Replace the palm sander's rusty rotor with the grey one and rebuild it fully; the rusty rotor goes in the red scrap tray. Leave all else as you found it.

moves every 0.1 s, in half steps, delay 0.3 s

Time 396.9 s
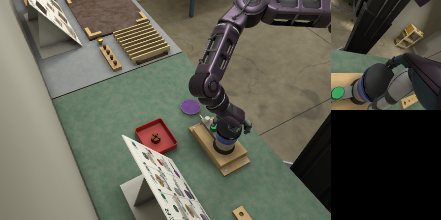C551 R550678377500600499598500480081t513490603i520589604m505590605r492534555l482533550e559608429

hold
Rt500506501i500494501m500495500
R503498501500502500500t500502500i501500500m501500500
Rt500506501i500497500m500498500
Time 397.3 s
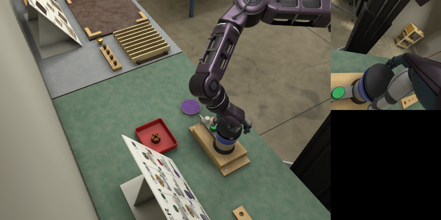C551 R550677376500600499598500479081t513491603i520587604m505588605r492534555l482533550e559607429

R502500499500502500500t500513502i500493501m500494500r500500498l500500498
R504500499500518500500t501519502i499490502m500491501l501500498e502492512
R504500499500556500500i499490502r500500497
R504500499501592502500t501519500i499488501m500492500l501500498
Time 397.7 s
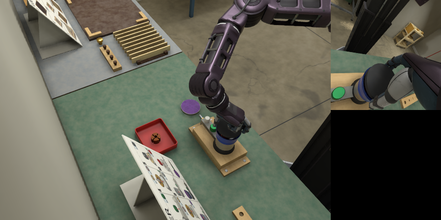C551 R550677377500600499598500479074t513497605i520583605m505584605r492534555l482533550e559608429

R503500501500612500500r500500498
R502500499500614500500r500500498l500500498
R502500499500616500500t502518501i498490501m500494500r500500498l500500498
R504500499501610502500t502513501i498492501m499495500r500500498
